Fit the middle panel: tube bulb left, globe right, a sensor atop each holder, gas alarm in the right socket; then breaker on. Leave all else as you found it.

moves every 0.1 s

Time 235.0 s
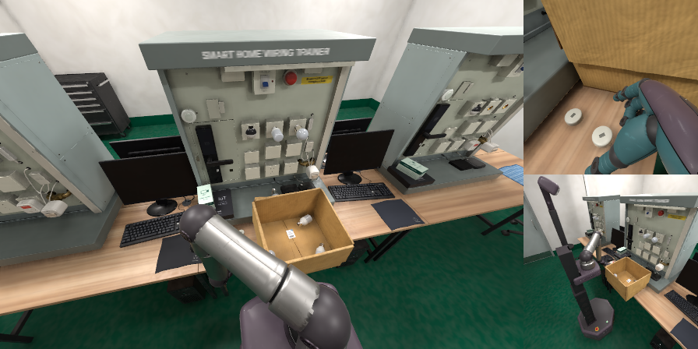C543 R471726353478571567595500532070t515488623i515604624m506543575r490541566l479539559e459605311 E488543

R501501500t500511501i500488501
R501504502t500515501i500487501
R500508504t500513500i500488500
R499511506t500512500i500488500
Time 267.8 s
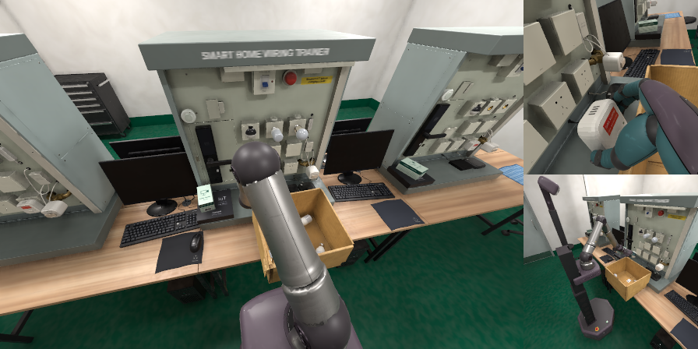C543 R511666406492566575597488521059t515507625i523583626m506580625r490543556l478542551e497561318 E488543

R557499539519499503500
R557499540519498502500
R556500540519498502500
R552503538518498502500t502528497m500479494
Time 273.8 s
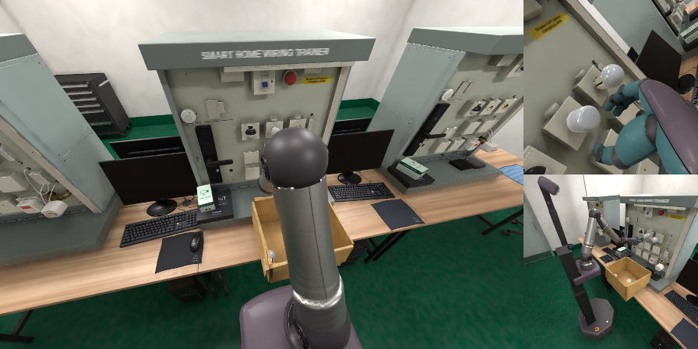C543 R517610414473510596596495528048t515515624i523578625m506579625r490540566l479539559e511544301 E488543

R471432511508495506500t500504500i500495500m500495500
R472431514508495506500t500504500i500495500m500495500
R473432516507496505500t500504500i500495500m500495500
R475437517507496505500t500504500
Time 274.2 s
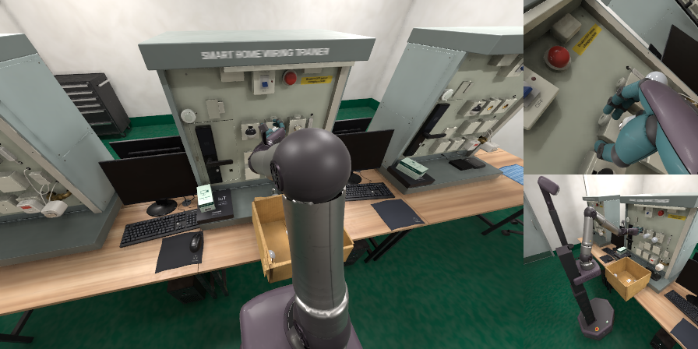C543 R506586419467499594594498533037t515520624i523572625m506572625r490540566l479539559e515540292 E488543

R478444519506497504500m500499500
R483455522504498503500t501512498i500494499m500495499r500501498l500501498
R488464525502499502500t500503500i500498500m500498500r500501500l500501500
R492472527501499501500t500499500i500501500m501500500r500500501
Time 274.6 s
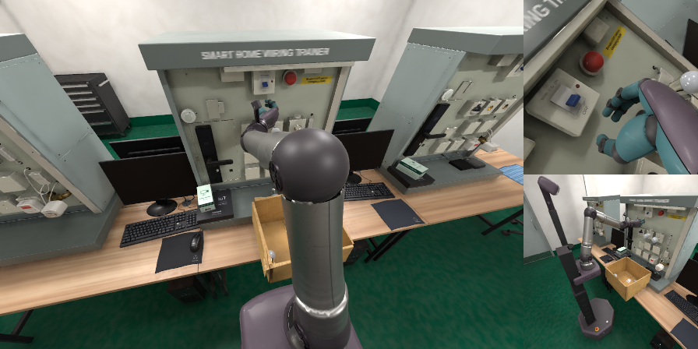C543 R500571427465494593594500535025t516528623i523568625m506569625r490541565l479539558e514540293 E488543

R495478526l500500501e490506514
R497486517
hold
hold
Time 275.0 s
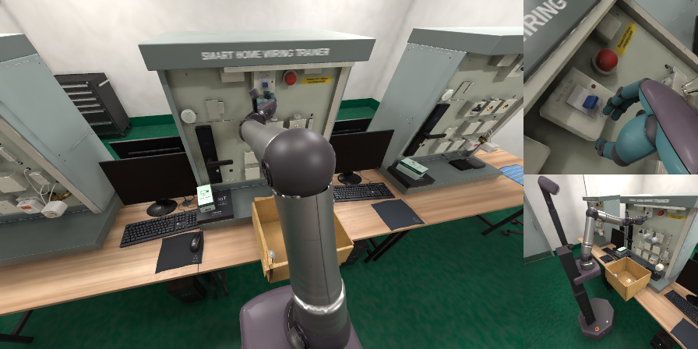C543 R499566434464493593593500536033t515523624i523571625m507571625r490540566l478539559e512542296 E488543

R502499499
hold
R502499500
R502497500
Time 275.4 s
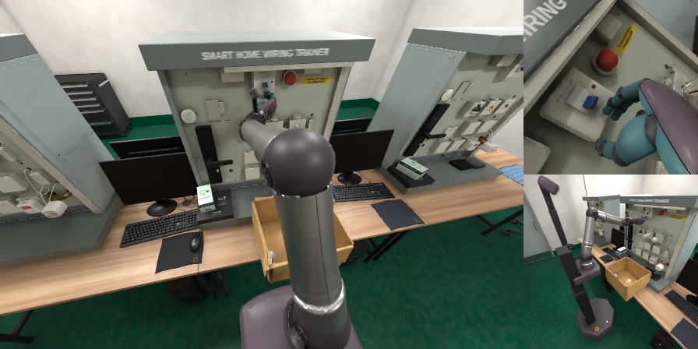C543 R499566434464493593593500536033t515523624i523571625m507571625r490540566l478539559e512542296 E488543

R503493501
R503490501
R503488500
R502487499
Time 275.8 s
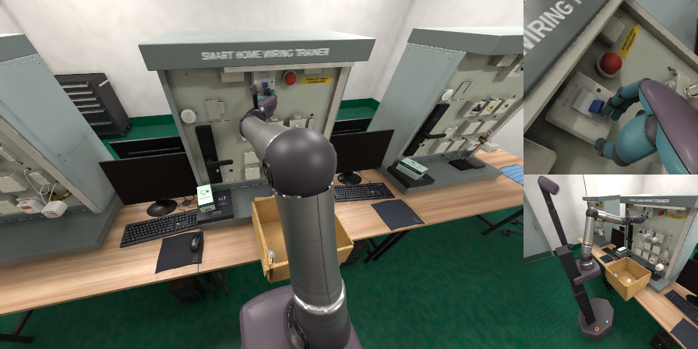C543 R499563434464493593593500536033t515523624i523571625m507571625r490540566l478539559e512541296 E488543

R502487498
R501487499
R501486499
R501488499501500500500i502502500
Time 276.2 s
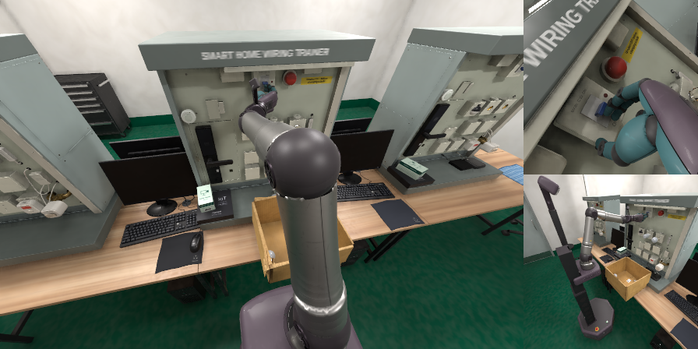C543 R499558434465493593594500535033t515523624i523570625m507571625r490540566l478539559e513541295 E488543

R501492499i502502500
hold
Ri500501501
hold
hold
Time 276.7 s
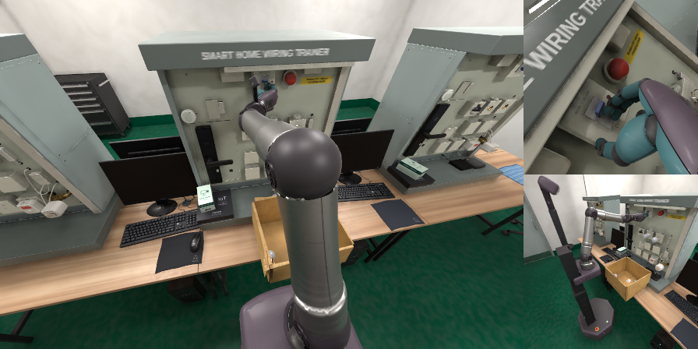C543 R499557434465493593594500535033t515523624i523571625m507571625r490540566l478539559e513541294 E488543

hold
R502500495i502501500
R504503488t500497500i502505500m500504500
R506508477i502506500
R509513466t500494500i500506500m500506500
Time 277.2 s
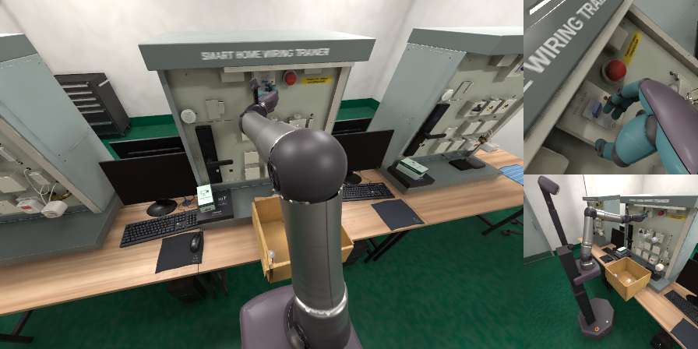C543 R500559431465493593594500535038t515521624i525575626m507574625r490540566l478539559e514540292 E488543

R512517455499500500500t500490500i499508500m499509500
R517521447497500499500t500494500i499504500m499505500
R525527446492500497500t500489500i499510500m500510500
R532533448488500495500t500495500i500504500m500504500
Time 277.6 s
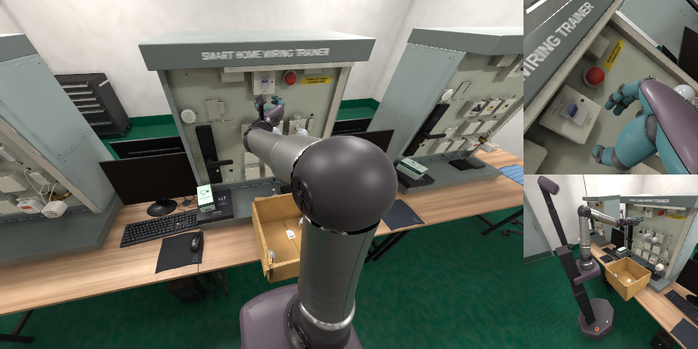C543 R505566414465497593594500535055t515512624i524582626m506582625r490540566l478539559e521535279 E488543

R537538452484500494500t500488500i500511500m500512500
R539540454483500493500t500496500i500504500m500504500
R539540455482500493500t500488500i500512500m500512500
R538539454482500493500t500495500i500504500m500504500
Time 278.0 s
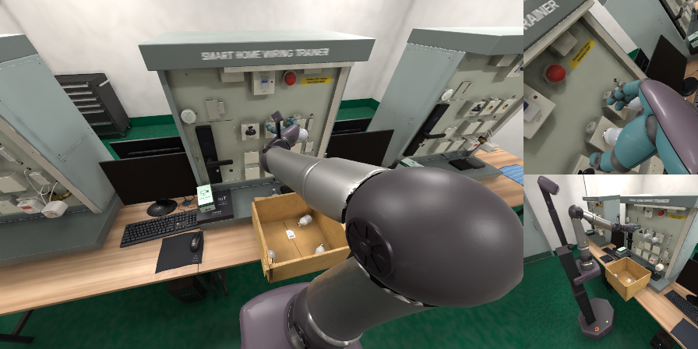C543 R518581397465518592594500535074t515502624i524592626m506591625r490540566l478539559e530534264 E488543

R538539454482500493500t500487499i500511499m500513500
R536537457483500494500i500508499
R525526471488500496500
R513513486
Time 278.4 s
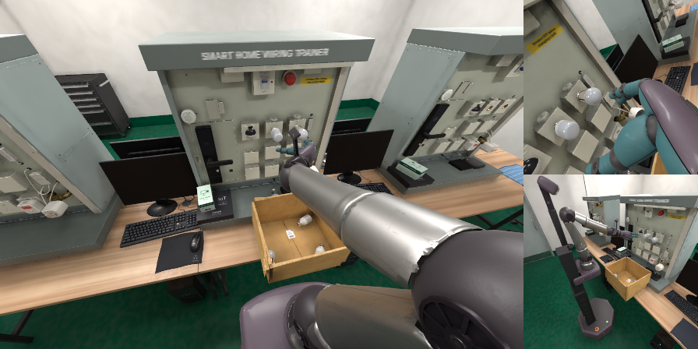C543 R529594382467538586594500535096t515490623i524604625m506604625r490540566l478539559e536535252 E488543

hold
hold
hold
hold
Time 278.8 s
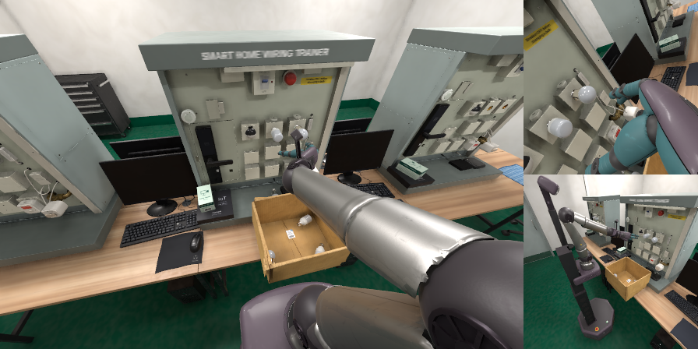C543 R530595381467540586594500535096t515489623i524604625m506604625r490540566l478539559e537535251 E488543

hold
hold
hold
hold
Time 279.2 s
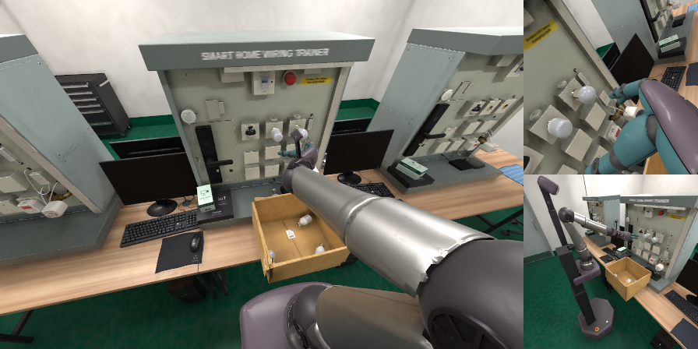C543 R530595381467540586594500535096t515489623i524604625m506604625r490540566l478539559e537535251 E488543

hold
hold
hold
hold
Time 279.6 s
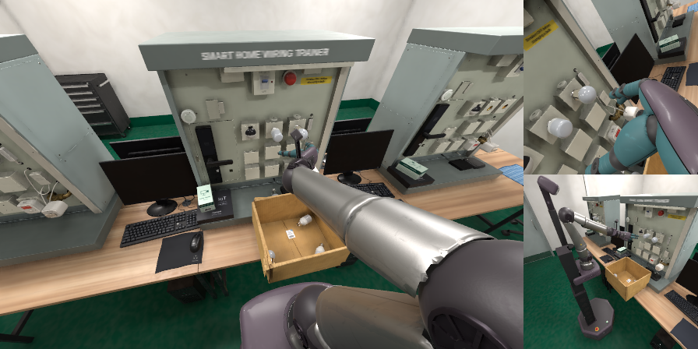C543 R530595381467540586594500535096t515489623i524604625m506604625r490540566l478539559e537535251 E488543

done
